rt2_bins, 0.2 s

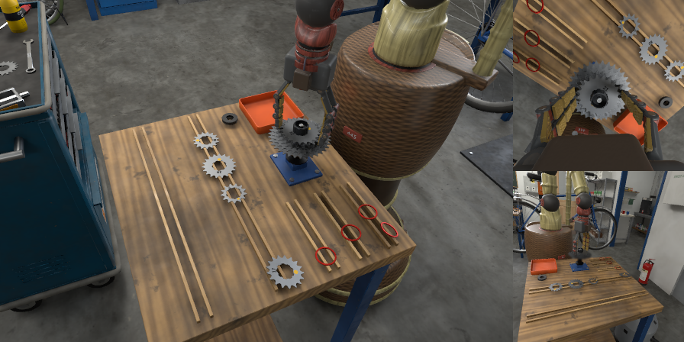R 441 -6 123, 0 0 -100, 32 -95 0, 96. Base. Camera 1000 391 668, -51 -48 -71, -71 71 3

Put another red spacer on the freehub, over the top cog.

0 127 128 131 128 128 128 57 128 128 128
